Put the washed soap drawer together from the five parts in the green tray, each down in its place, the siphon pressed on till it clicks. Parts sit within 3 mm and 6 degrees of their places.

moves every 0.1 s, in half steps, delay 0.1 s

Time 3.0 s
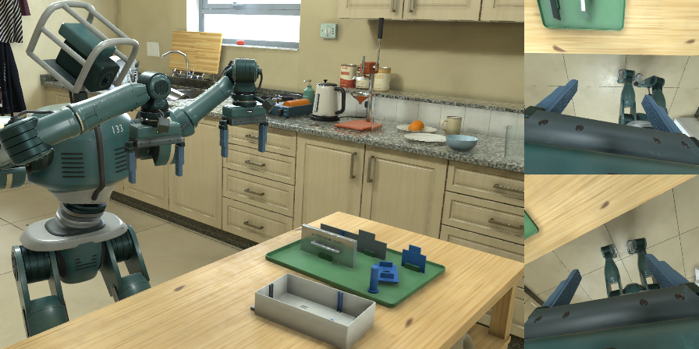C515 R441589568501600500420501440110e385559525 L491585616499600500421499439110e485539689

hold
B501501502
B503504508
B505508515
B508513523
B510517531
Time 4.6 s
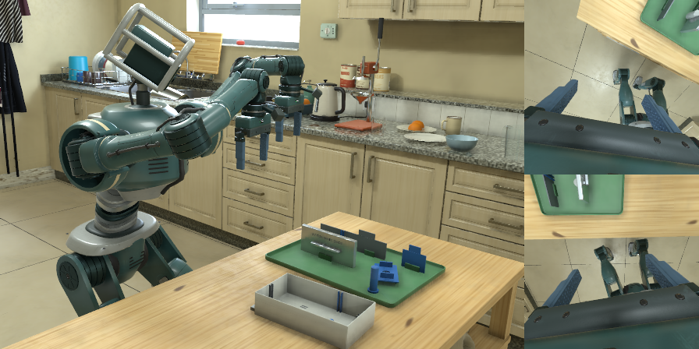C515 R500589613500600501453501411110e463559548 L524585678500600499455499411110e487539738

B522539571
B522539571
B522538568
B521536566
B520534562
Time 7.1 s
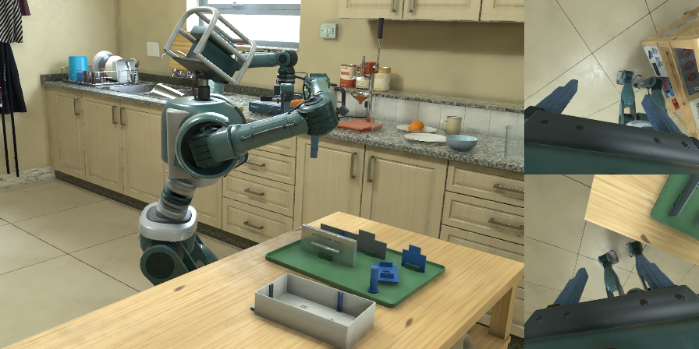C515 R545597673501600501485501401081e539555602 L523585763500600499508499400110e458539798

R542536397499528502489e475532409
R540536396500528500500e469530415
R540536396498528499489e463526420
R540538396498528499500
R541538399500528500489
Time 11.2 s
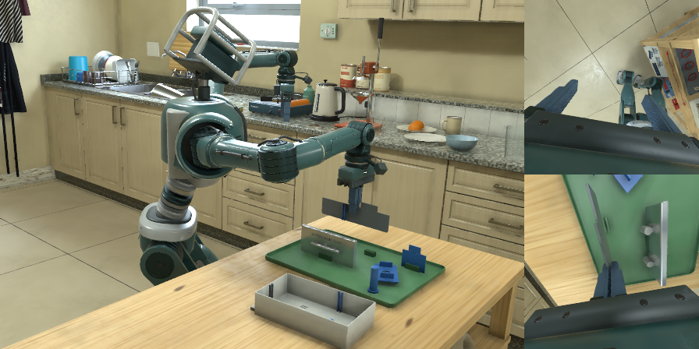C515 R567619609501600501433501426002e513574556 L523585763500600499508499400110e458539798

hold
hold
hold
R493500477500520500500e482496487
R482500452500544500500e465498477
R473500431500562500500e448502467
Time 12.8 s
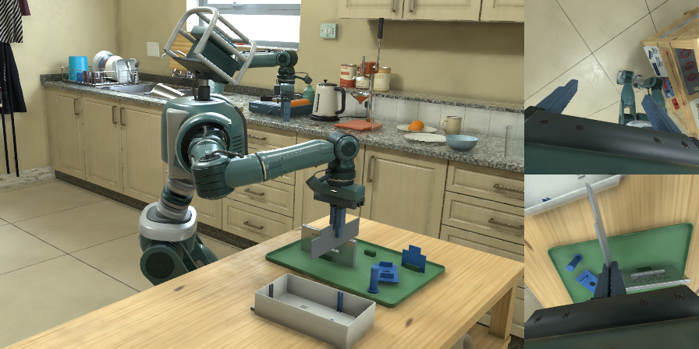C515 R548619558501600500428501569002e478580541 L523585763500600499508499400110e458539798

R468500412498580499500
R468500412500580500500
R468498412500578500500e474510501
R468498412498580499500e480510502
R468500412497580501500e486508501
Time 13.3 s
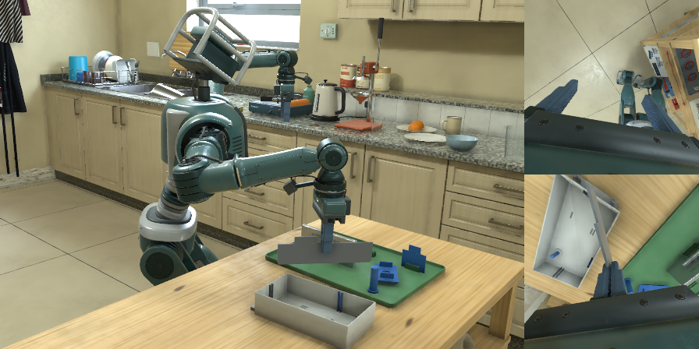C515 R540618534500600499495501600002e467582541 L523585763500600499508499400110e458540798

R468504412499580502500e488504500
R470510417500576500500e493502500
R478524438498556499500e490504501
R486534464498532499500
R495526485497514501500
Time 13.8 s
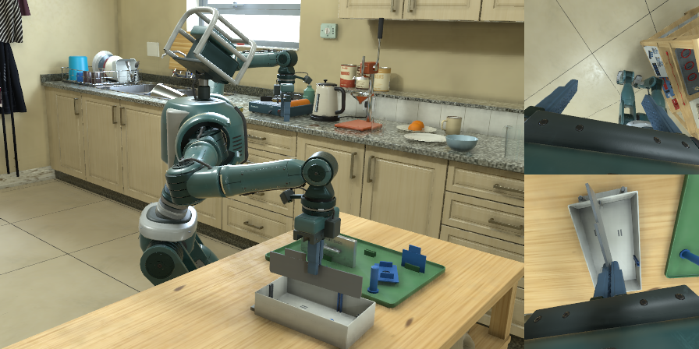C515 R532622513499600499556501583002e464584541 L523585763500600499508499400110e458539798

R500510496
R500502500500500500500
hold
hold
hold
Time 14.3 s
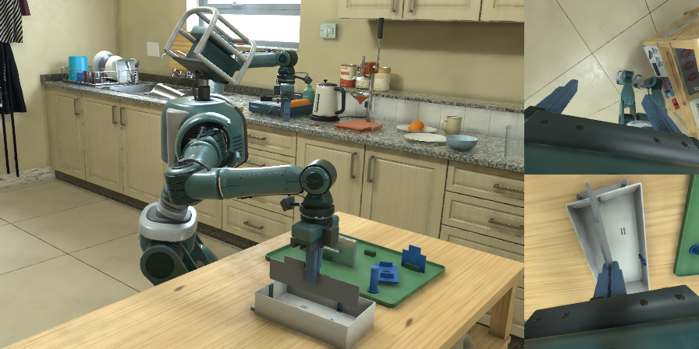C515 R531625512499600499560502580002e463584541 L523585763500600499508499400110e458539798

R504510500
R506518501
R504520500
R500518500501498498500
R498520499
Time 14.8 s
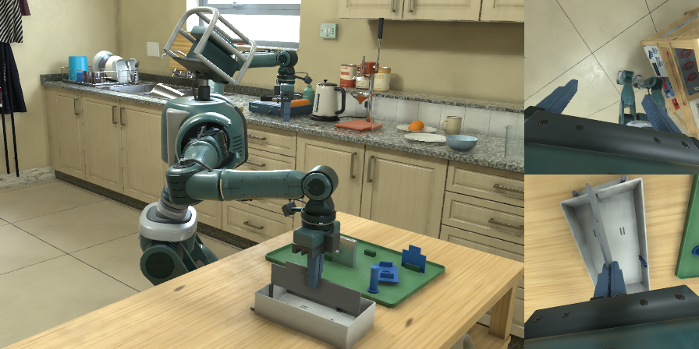C515 R532628512499600499559501580002e464584541 L523585763500600499508499400110e458539798

R498524499
R500530500
R502534501
R500532500
R500528500
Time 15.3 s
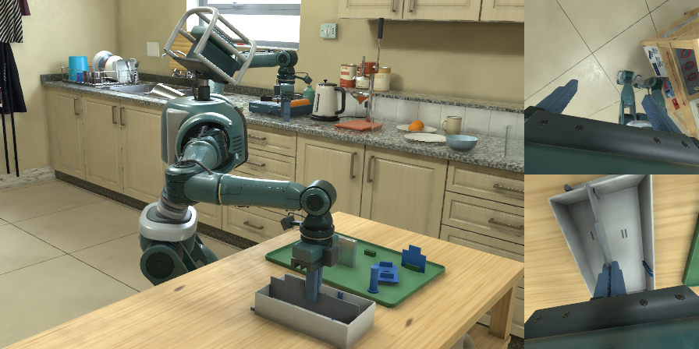C515 R532636512499600499559501581002e463584541 L523585763500600499508499400110e458539798

R500524500
R500516500
R500508500
hold
hold
R500506500500500500514
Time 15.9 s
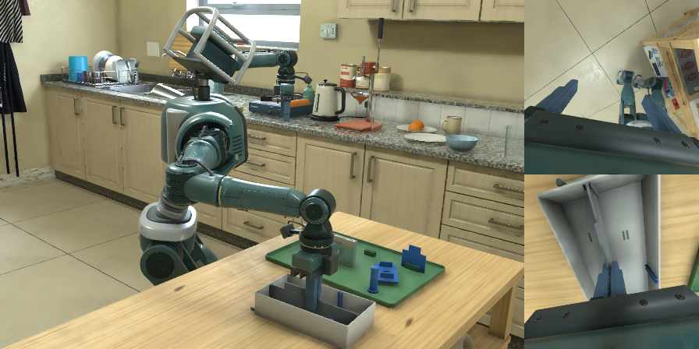C515 R532640512499600499559501581002e463584541 L523585764500600499508499400110e458539798

R500506500500500500513
hold
hold
R500490500
R500478500
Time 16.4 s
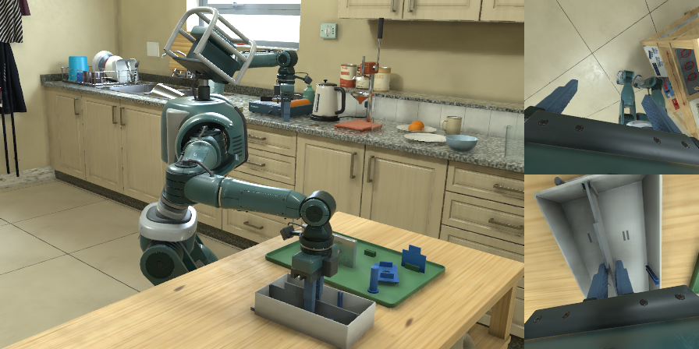C515 R532641512499600499559501581015e463584541 L523585763500600499508499400110e458539798

R500462500
R500446500
R509442508500502500505
R529444526
R552456549
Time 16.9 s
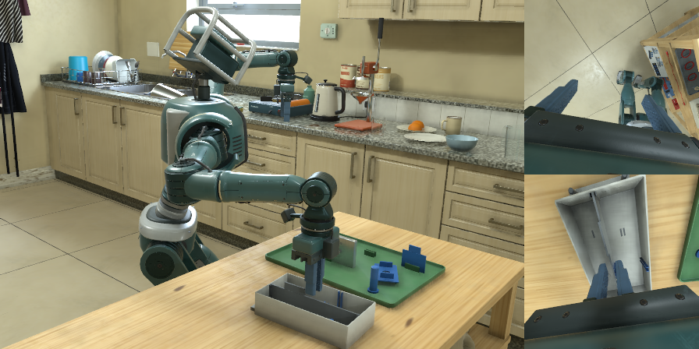C515 R533630512500600499559501580018e463583541 L523585763500600499508499400110e458539798

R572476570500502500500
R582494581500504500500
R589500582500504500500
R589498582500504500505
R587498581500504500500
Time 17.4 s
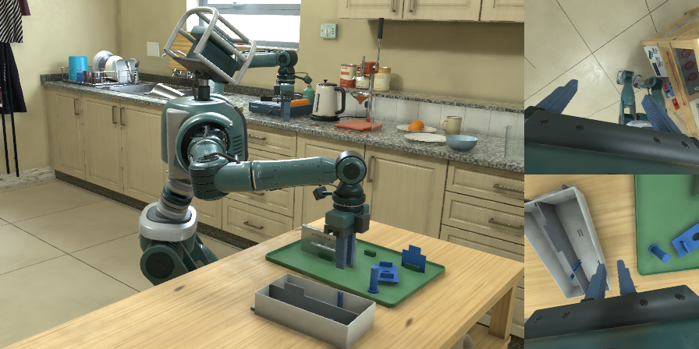C515 R552623531500600499561501579020e478580542 L523585763500600499508499400110e458539798

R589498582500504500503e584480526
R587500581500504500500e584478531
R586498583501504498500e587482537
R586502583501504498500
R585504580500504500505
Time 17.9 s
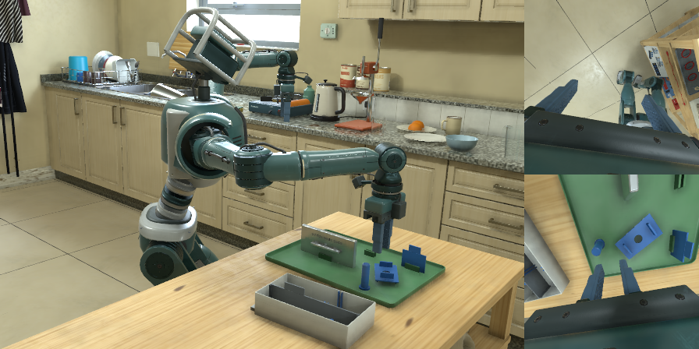C515 R577623554499600499565501576028e502576549 L523585763500600499508499400110e458540798

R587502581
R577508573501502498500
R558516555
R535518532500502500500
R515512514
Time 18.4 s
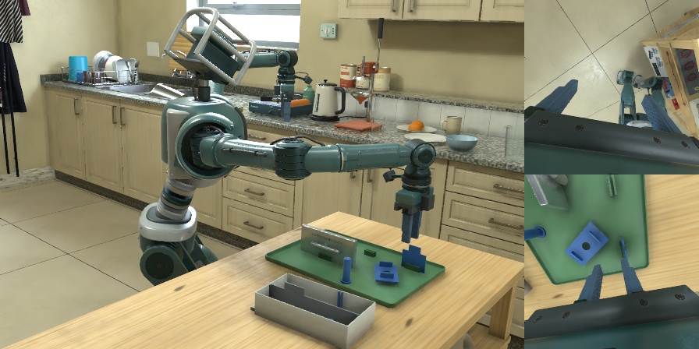C515 R598625573499600500567501575033e523575564 L524585763500600499508499400110e458540798

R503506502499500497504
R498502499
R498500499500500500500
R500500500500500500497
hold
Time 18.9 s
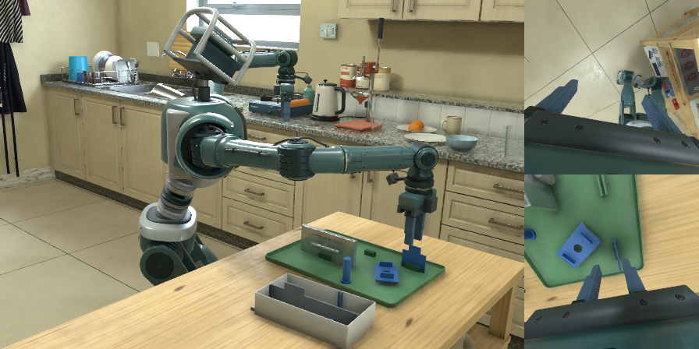C515 R599627575500600499567501574037e525575566 L523585763500600499508499400110e458540798

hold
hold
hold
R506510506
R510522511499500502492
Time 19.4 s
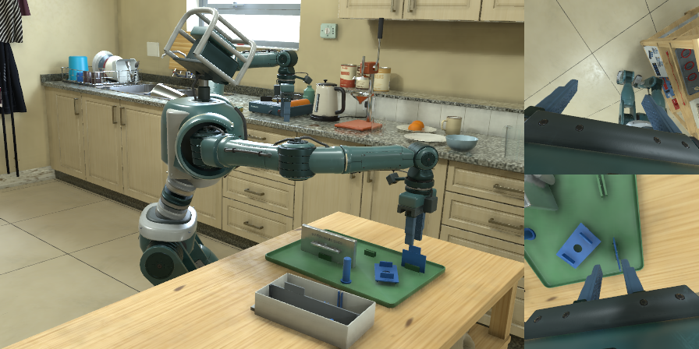C515 R600627575500600499567501574034e524575566 L523585763500600499508499400110e458540798

R510532511
R507536509500500500484
R502532504
R500520500
R500510500
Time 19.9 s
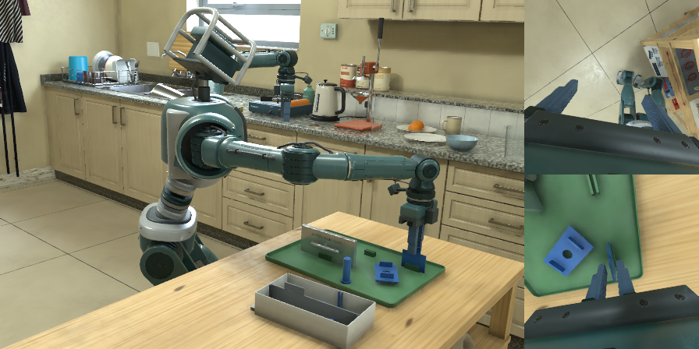C515 R601635577499600499567501574018e527578568 L523585763500600499508499400110e458540798

hold
R500500500
R500500500500500500482
hold
hold
hold
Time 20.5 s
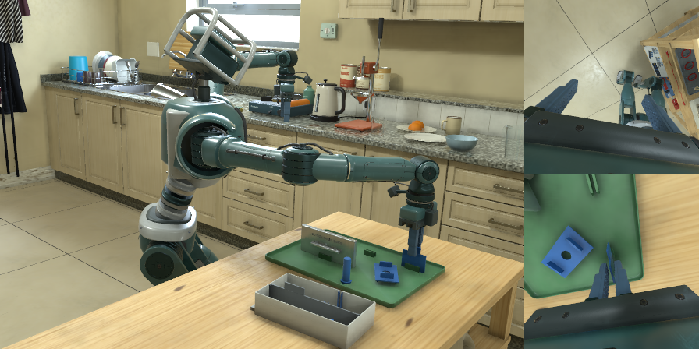C515 R601636577499600499567501574007e527579568 L523585763500600499508499400110e458540798

R500498500
R500486500
R500470500
R500446500
R500426500
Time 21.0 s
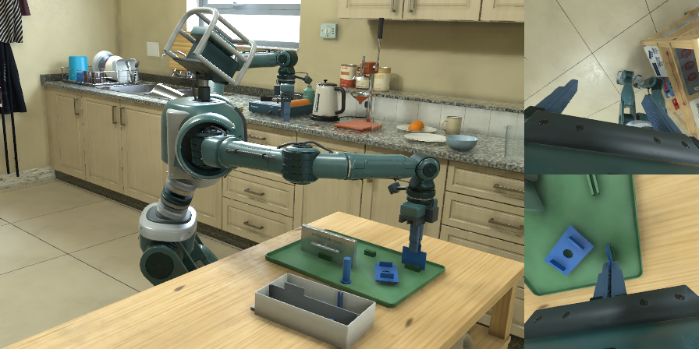C515 R601633577499600499567501574002e527578568 L523585763500600499508499400110e458540798

R499418502
R500428500
R501456498
hold
hold
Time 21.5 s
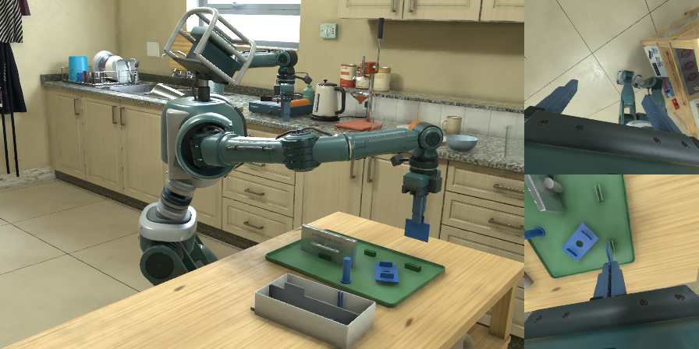C515 R601615577499600499567501574002e527571570 L523585763500600499508499400110e458540798

hold
hold
R483500481500486500500
R466500459499472497500
R445498435499456495500
R431498424497444494500e420504427
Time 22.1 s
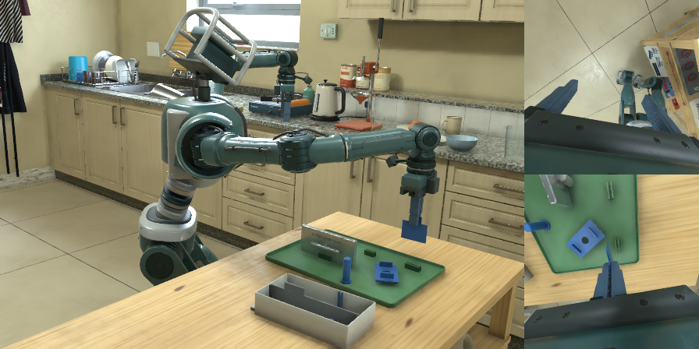C515 R598615573500600499559501581002e523571565 L524585763500600499508499400110e458540798

R421500414497438494500e405506428
R417502412499436495500
R418502410500434493500
R422498412501434491500
R421498409501434494500
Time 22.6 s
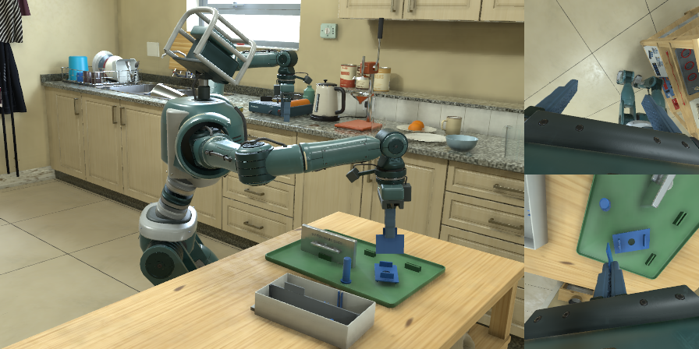C515 R577615550508600499505501600002e498574547 L523585763500600499508499400110e458539798

R421496409501434494500
R423498413502434492500
R421500414504432493500
R420502418506434494500
R426506424505440496500
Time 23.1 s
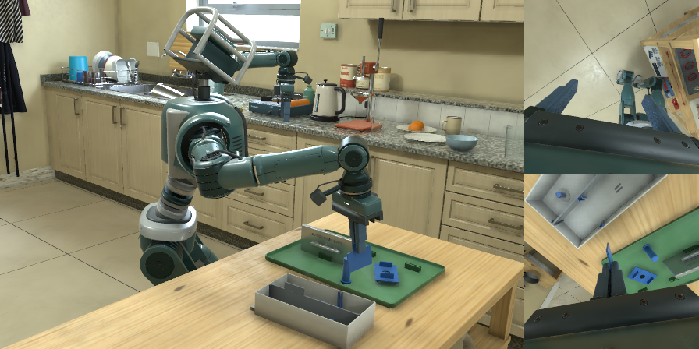C515 R555614526514599509445500584002e478580541 L523585763500600499508499400110e458539798

R445518444502456497500
R466530466501474498500
R486524485500486500500
R496512495
hold
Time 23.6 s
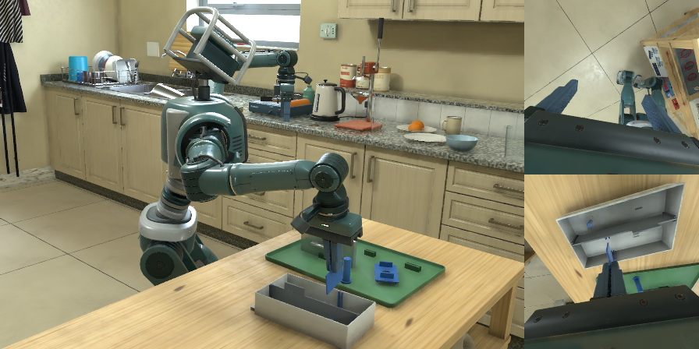C515 R542619513512598516420500560002e472581541 L523585763500600499508499400110e458539798

hold
hold
R500510500
R500518500499500497500
R500518500
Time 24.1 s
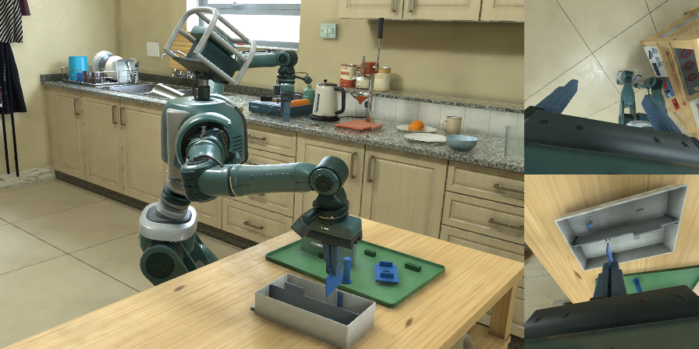C515 R542621513512598516419500559002e472581541 L523585763500600499508499400110e458539798

R500514500
R500512500499500502500
R499510497496500502500
R499506497492500505500
R502506501489502507500
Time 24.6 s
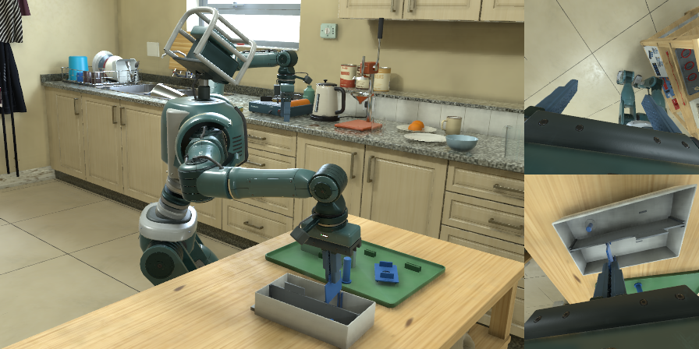C515 R542625513512598514419501559002e470582541 L523585763500600499508499400110e458539798

R504506505484500511500
R503510506483500513500
R501518505487500511500
R502528504490500508500
R502536501
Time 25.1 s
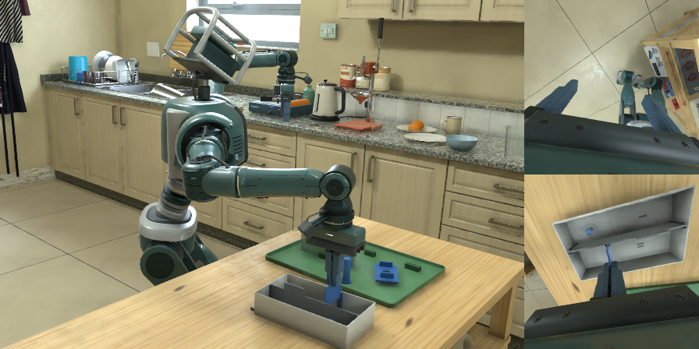C515 R543628514502600501420501559002e472581541 L523585763500600499508499400110e458539798

R502540501
R500534500
R500524500
R500512500
hold
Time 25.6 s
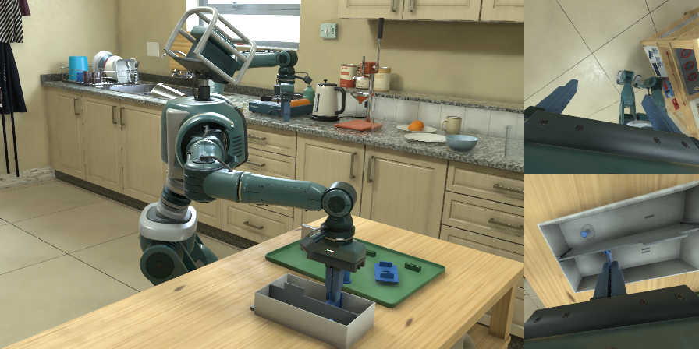C515 R543636514501600499420501559002e472582541 L523585763500600499508499400110e458539798

R500504500500500500500
hold
R500504500500500500514
R500504500500500500513
hold
hold
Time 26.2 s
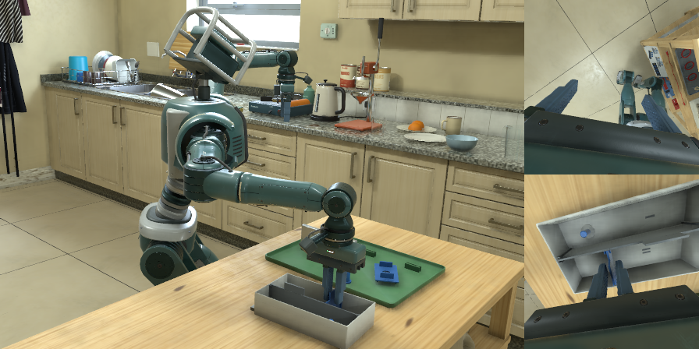C515 R543637514501600499420501559015e472582541 L524585763500600499508499400110e458539798

R500494500
R500474500
R501452503500502500504
R505444519500512500500
R512448542500522500508
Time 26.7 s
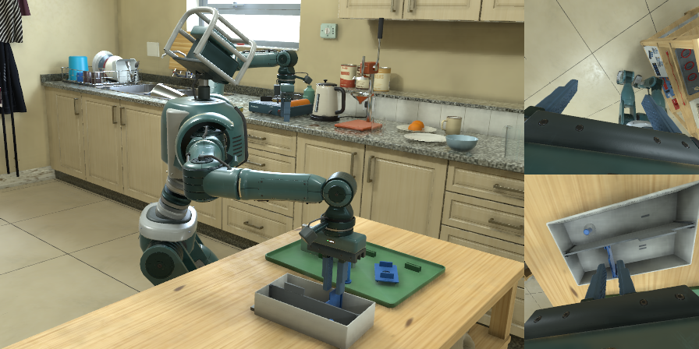C515 R543630515501600499421501561019e472581541 L523585763500600499508499400110e458539798

R522468569500536500500
R530484592500550500509
R531494602502556501500
R531498602502556501509
R530502599502554501500
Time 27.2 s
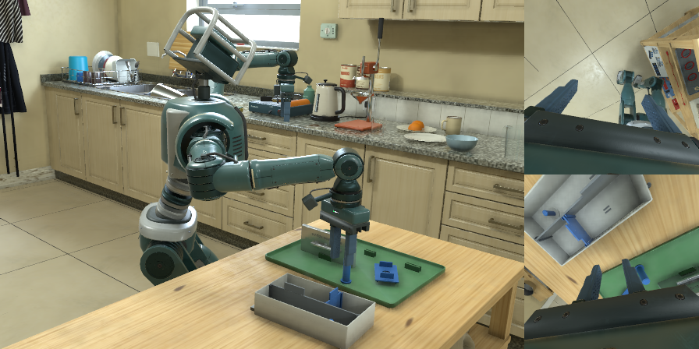C515 R550623537501600499452501588040e475581541 L523585763500600499508499400110e458539798

R528506595502552501504
R523514576500542500500
R516520551500530500500
R510516527503516499500
R504510509
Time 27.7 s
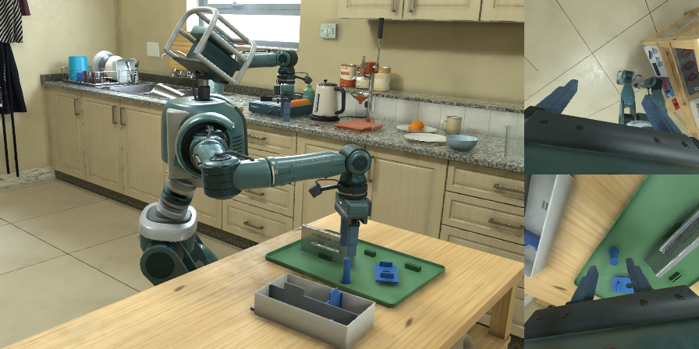C515 R556626557500600499488501599048e482580542 L523585763500600499508499400110e458539798

R500504500500500500500
hold
hold
R501510498
R501520498500500500492
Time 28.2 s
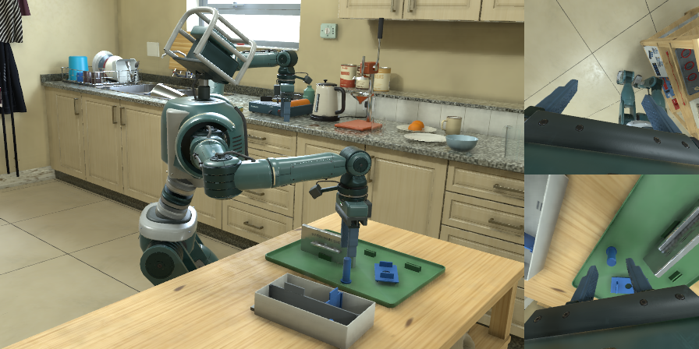C515 R556627557500600499489501599048e483580542 L523585763500600499508499400110e458539798

R499528497
R500530500500500500484
R500526500
R500518500
R500508500
